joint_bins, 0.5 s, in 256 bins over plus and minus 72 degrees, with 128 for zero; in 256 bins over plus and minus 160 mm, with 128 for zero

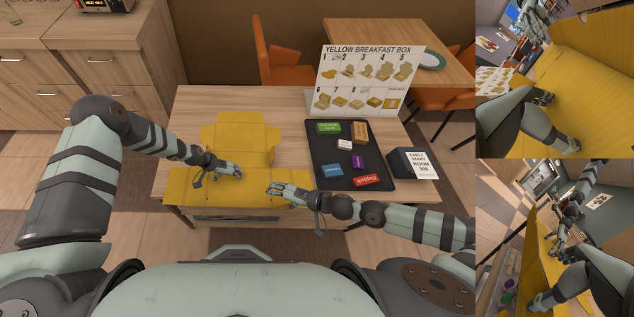R joints 47 75 82 125 -1 3 -131, 336 -149 807, 18 30 -94, 47 81 35, 81, tips 13 -10 103, 18 89 104, 3 90 106, -10 90 102. L joints 96 10 20 90 -18 -7 -90, 440 41 753, 1 -2 -100, -10 99 -2, 81, tips 13 8 103, 18 -89 104, 3 -90 105, -11 -90 102. Torso joints 749. Base. Head 0 60. Camera 117 -2 1466, 50 0 -87, 0 -100 0

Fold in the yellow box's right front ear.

139 105 137 116 151 126 137 253 128 130 129 128 128 128 128 128 128 128 128 128 128 128 128 128 128 128 128 221 128 128 128 128 128 128 127 128 129 128 128 128 128 128 128 128 128 128
